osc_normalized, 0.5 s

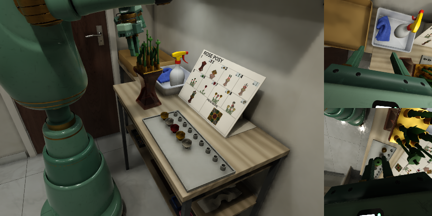R 351 -103 1124, 8 -16 -98, 89 45 0, 20. L 566 261 1162, 38 -4 -93, -12 -99 0, 70. Base. Camera -7 -906 1393, 45 72 -53, 85 -52 1

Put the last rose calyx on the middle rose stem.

[0.369, 0.364, 0.516, 0.016, -0.005, 0.150, 1.00, 0.000, 0.000, 0.000, 0.000, 0.000, 0.000, -0.28, 0.000, 0.000, 0.000]
